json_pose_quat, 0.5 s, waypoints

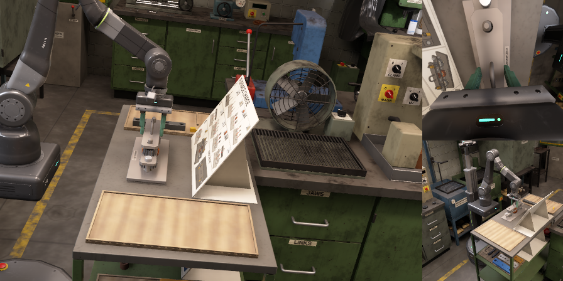R 483 6 108, 0 0 -100, -100 0 0, 50. Base. Camera 540 -1416 737, 9 91 -41, 99 -3 13
{"arm": {"position": [0.483, 0.006, 0.108], "rotation": [0.002, 0.709, -0.705, 0.001], "gripper": 0.050}, "base": [0.000, 0.000, 0.000]}

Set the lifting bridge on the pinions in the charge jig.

{"arm": {"position": [0.482, 0.006, 0.104], "rotation": [0.000, 0.709, -0.705, -0.001], "gripper": 0.041}}
